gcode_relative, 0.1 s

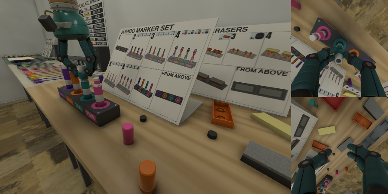R 504 -74 242, 0 0 -100, -76 -65 0, 39, tips 0 -29 145, 12 28 146, -12 28 146. L 322 430 127, 3 0 -100, -56 83 -2, 16, tips 0 18 145, 12 -13 146, -12 -17 147. Base. Head 40 25. Camera 174 59 206, 70 58 -42, 64 -77 0

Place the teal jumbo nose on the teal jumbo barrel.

T1 G91 G1 X0.0 Y0.0 Z0.0 A0.0 B0.0 C0.0 S39.4
T2 G91 G1 X0.0 Y0.1 Z-1.7 A0.0 B0.0 C0.0 S0.8
